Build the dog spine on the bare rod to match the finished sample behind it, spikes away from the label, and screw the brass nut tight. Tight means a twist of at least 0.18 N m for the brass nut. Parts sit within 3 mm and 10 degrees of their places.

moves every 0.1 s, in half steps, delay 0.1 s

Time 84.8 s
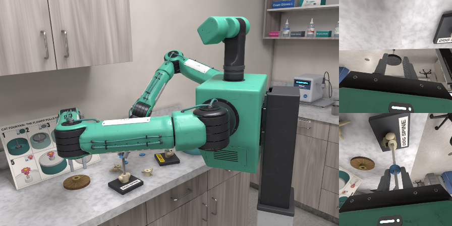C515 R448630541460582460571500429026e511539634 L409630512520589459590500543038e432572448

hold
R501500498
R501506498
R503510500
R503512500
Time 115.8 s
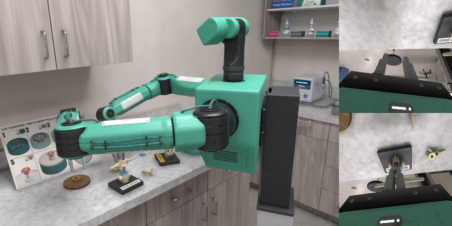C515 R442640550522595478571500571004e497566623 L409630512520589459590500543038e432572448

R502510501
R502510501
R503510500
R503508500
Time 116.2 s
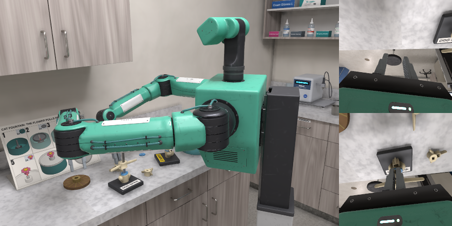C515 R442642550522595478571500571004e497568623 L409630512520589459590500543038e432572448

R503510500
R503510500
R503510500
R503508500
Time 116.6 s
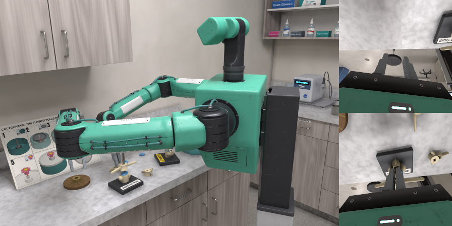C515 R442645550522595478571500571004e496569623 L409630512520589459590500543038e432572448

R503506500
R502504501
hold
R504502501
